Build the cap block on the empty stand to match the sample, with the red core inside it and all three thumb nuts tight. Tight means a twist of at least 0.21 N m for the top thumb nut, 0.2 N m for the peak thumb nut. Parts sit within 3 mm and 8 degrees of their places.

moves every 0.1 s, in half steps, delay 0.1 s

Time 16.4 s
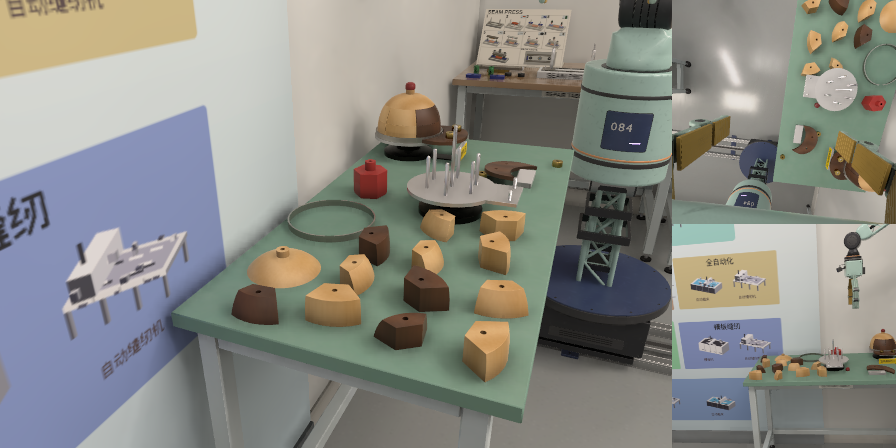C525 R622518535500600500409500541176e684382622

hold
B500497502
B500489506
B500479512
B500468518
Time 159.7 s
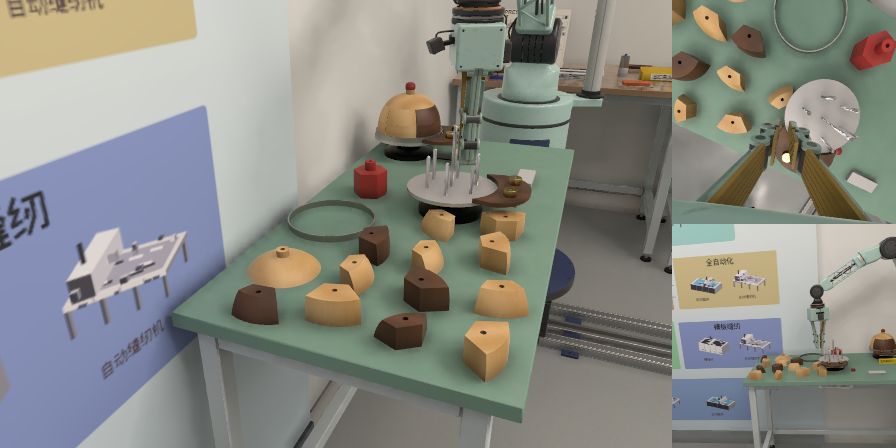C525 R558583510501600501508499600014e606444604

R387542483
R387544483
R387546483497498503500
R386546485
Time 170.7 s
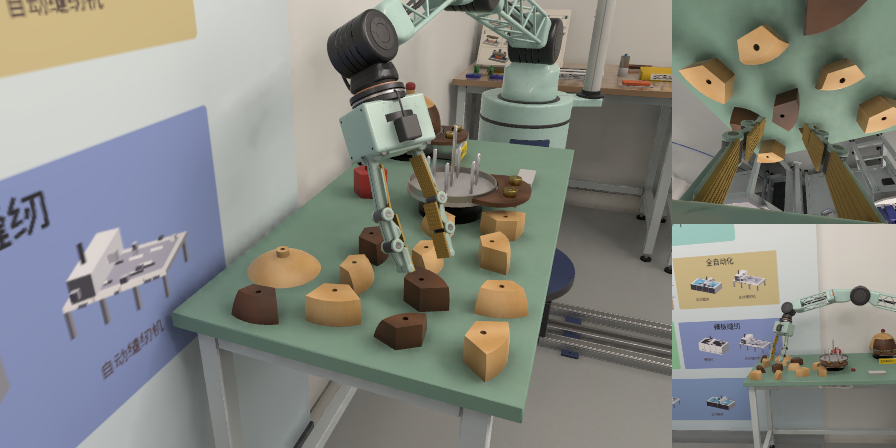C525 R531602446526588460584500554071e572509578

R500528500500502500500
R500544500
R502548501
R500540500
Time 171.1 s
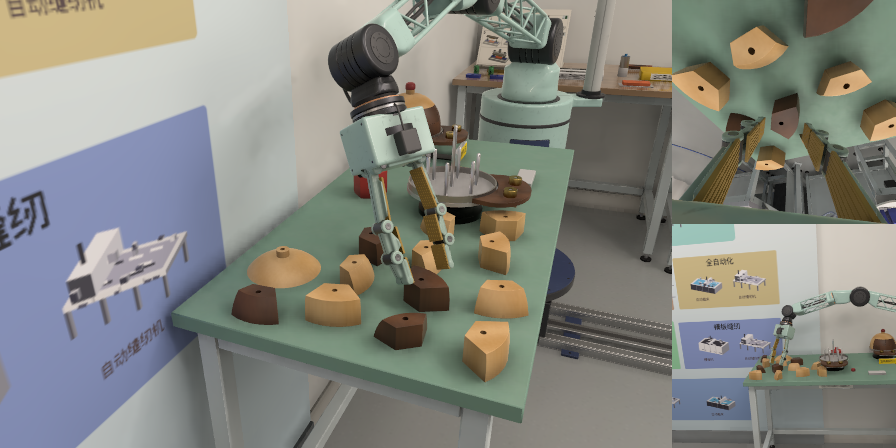C525 R531609447526588460584500554071e572511578

R500524500
R500512500
R500506500499500502500
hold
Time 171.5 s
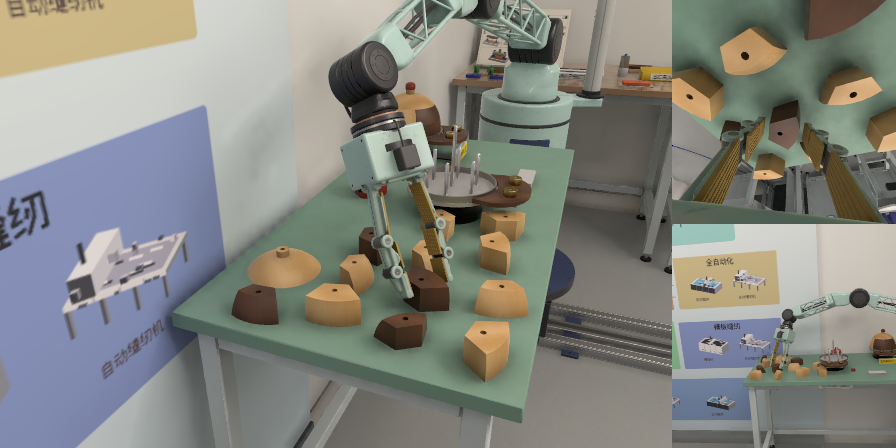C525 R531614447526588460584500554071e571513577

hold
hold
R500500500500500500460
R500500500500500500460
R500500500500500500460
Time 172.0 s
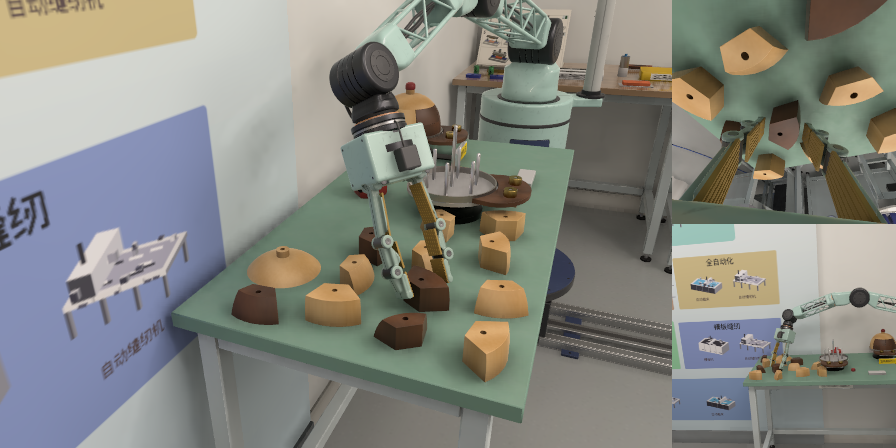C525 R531614447526588459584500554071e571512578

R500500500500500500460
R500500500500500500460
R500500500500500500490
R500500500500500500490
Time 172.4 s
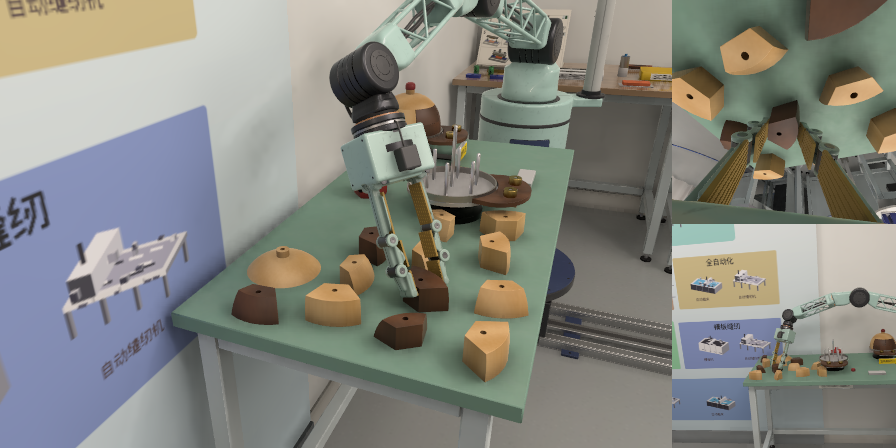C525 R531614447525588459584500554052e571512578

R500500500500500500490
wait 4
R500484503
R503466508
R511444523500504500500
R520436538503506500500
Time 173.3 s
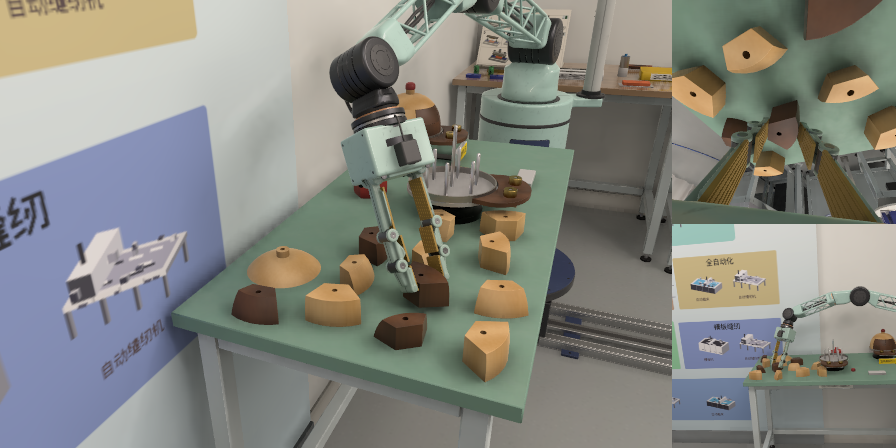C525 R531610447525588459584501554052e572509579

R525436556503508500500
R531448567504508501500
R536456574506508500500
R539456577506510500500
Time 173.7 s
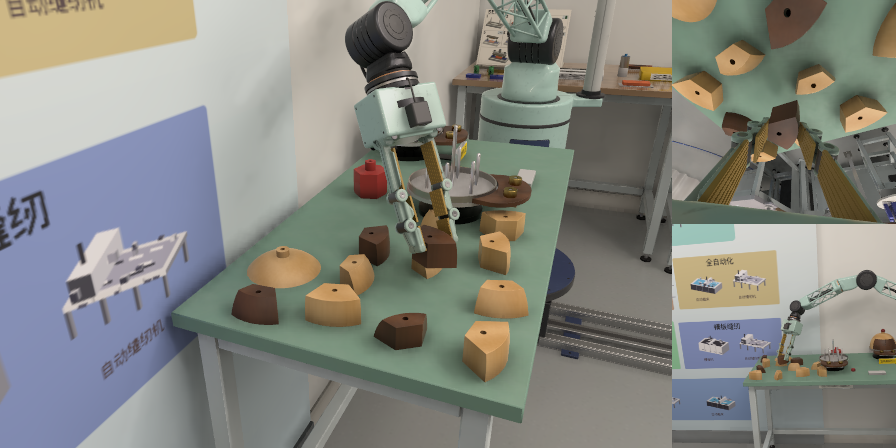C525 R536598459522587456588502548052e577482588

R541460581507510498500
R543456588506510500500
R544456592508510499500
R547454592507510498500
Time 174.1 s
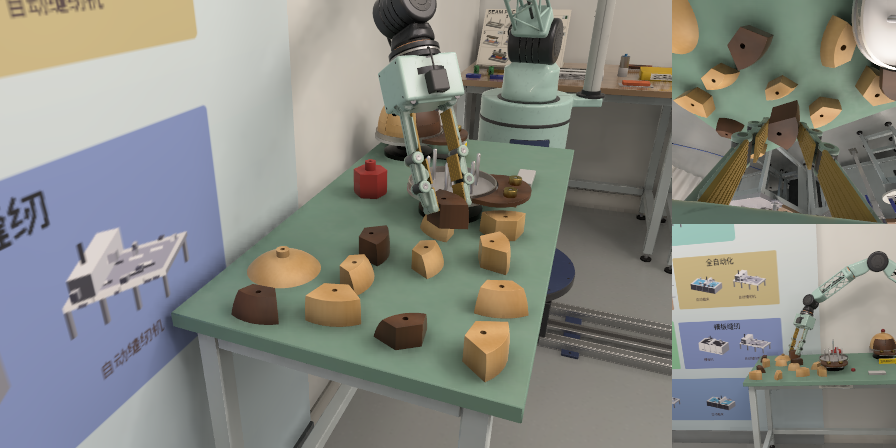C525 R545589477518587454592502539052e586457602

R546456590507510498500
R546458590507512498500
R544456589505512497500
R546456588505510497500
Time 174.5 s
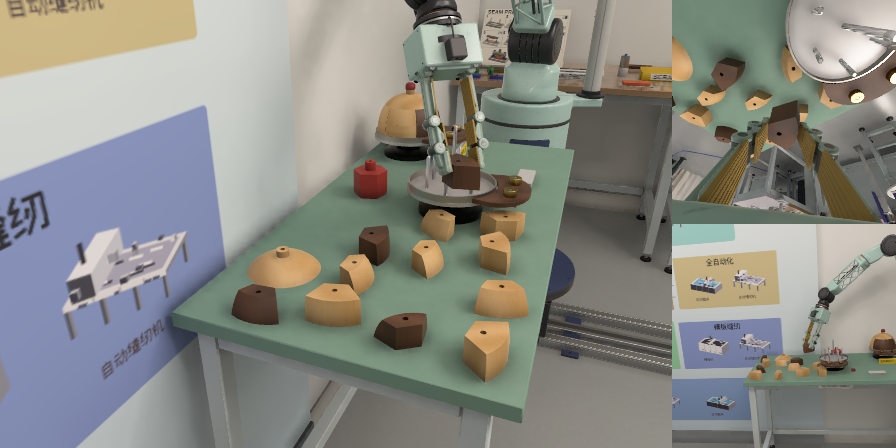C525 R555579497512587453596502529052e597437618

R546456590504510498500
R546456590504512498500
R544460589504512498500
R546472588505510497500
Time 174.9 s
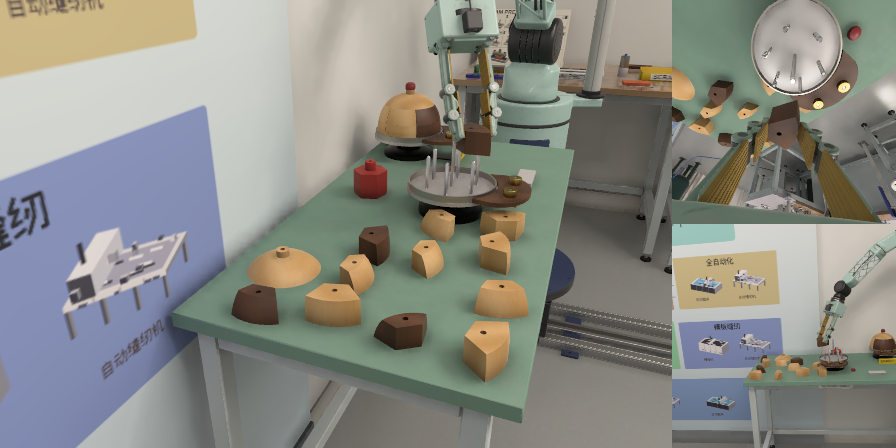C525 R565570518508587451598502519052e608421635

R542492579505510497500
R533528563503508497500
R521556543503504497500
R510560519
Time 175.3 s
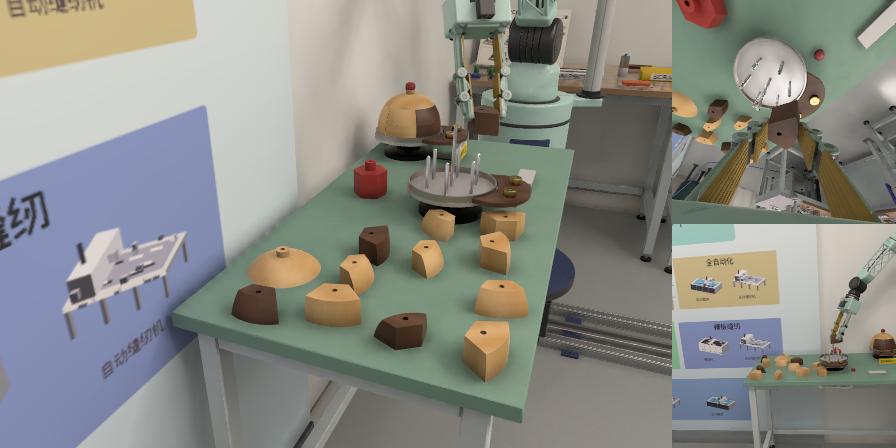C525 R574569536504587451599502510052e616412648

R505542507504500498500
R502520501
hold
hold
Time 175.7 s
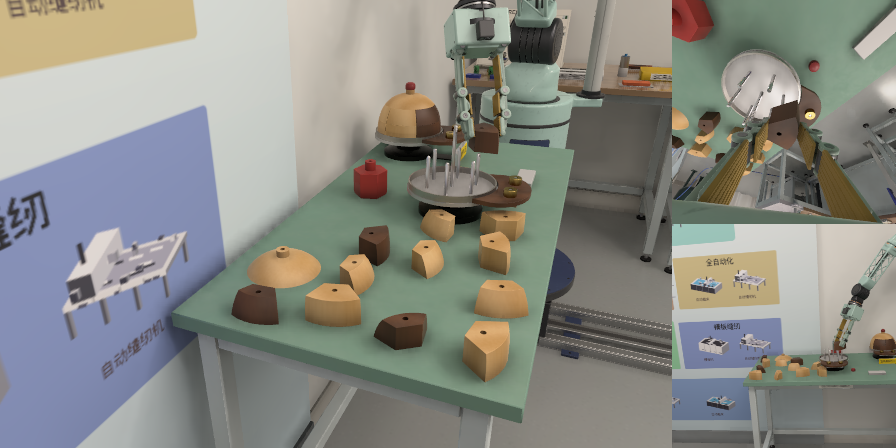C525 R576578538504588452600500510052e614415644

hold
R498506499
R496510499498500499500
R497512497
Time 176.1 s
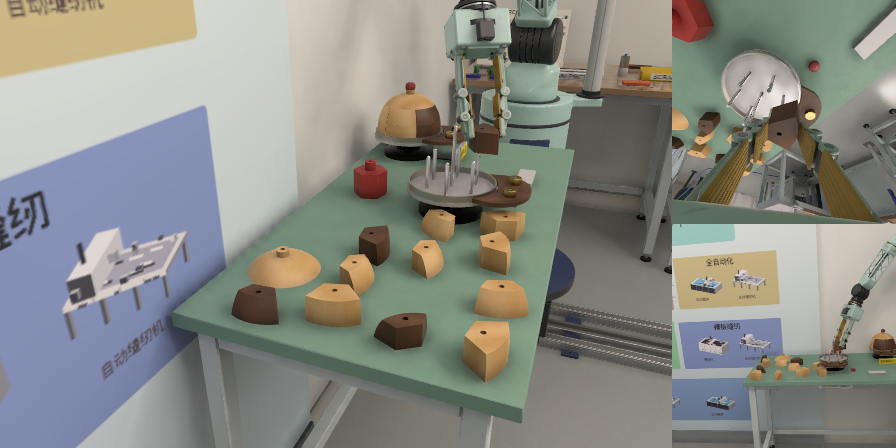C525 R575579538504588453600501510052e614415643

R500510500
R500510500
R499514502
R500524500
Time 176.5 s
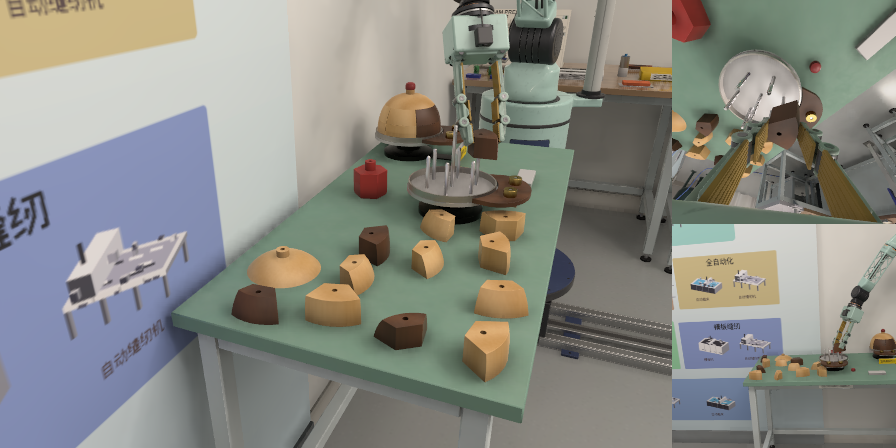C525 R575581538505588452600500510052e612416642

R498538499
R498542499
R498542499
R498540499
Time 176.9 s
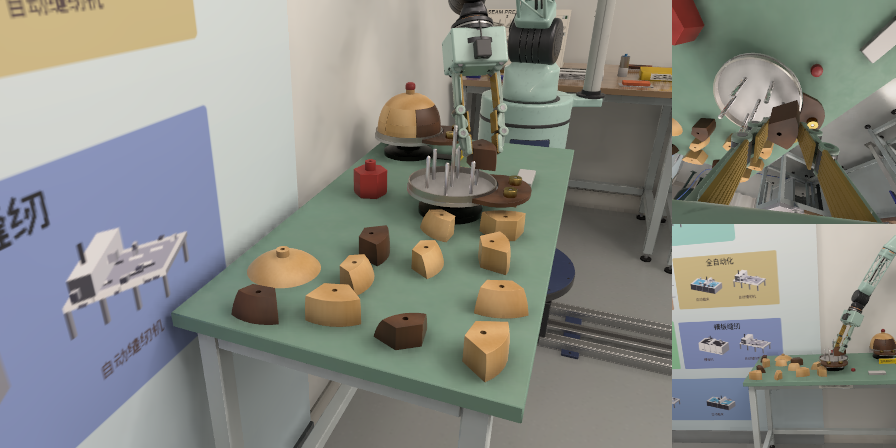C525 R575589538505587452600500510052e609419638

R498540499
R498532499
R498522499
R498514499
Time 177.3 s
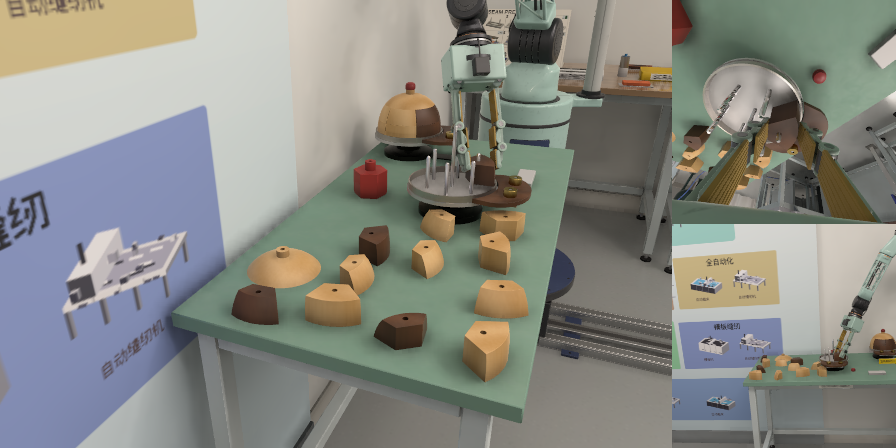C525 R575597538505587451600500510052e606423633

R498508499
hold
R498502499
hold
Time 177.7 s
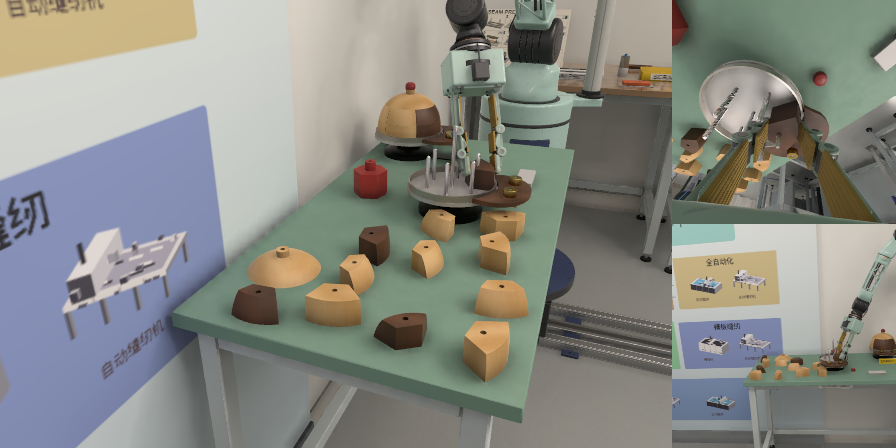C525 R575599538505588452600500510052e605424631

hold
R500500500
hold
hold
hold
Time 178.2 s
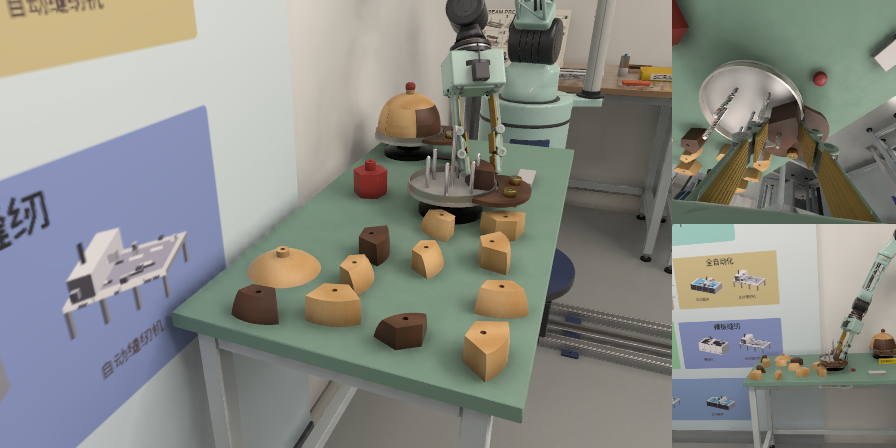C525 R575599538505587452600500510052e605424631

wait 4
R500500500500500500510
R500500500500500500507
hold
hold
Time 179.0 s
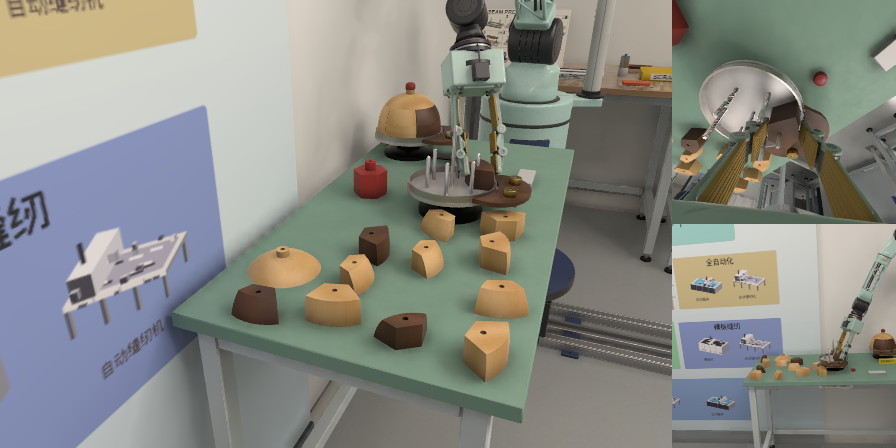C525 R575599538505587452600500510062e605424631

R500496500
R500482500
R500462500
R500432500
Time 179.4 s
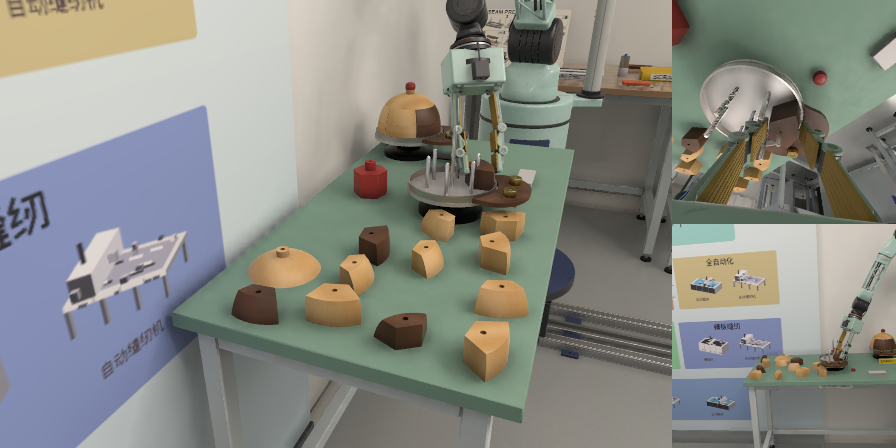C525 R575597538505587452600500510059e606423632

R498408499
R498396493502502501500
R499402480503502500500
R497428458507504498500
